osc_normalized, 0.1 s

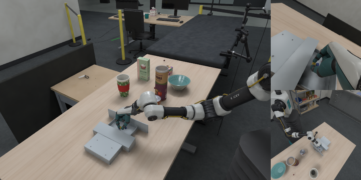R 542 -460 54, 27 11 -96, 75 -65 13, 0, tips 16 37 124, 16 58 125, 7 45 63, -10 43 56, -22 42 51. Camera 590 235 740, -16 -82 -55, -98 21 -4

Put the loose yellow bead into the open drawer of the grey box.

[-0.003, 0.001, -0.042, 0.000, 0.000, 0.000, 1.00, 0.000, -0.012, 0.006, 0.000, 0.007, 0.005, 0.000, -0.006, 0.010, 0.001, -0.008, 0.008, 0.000, 0.000, 0.000]
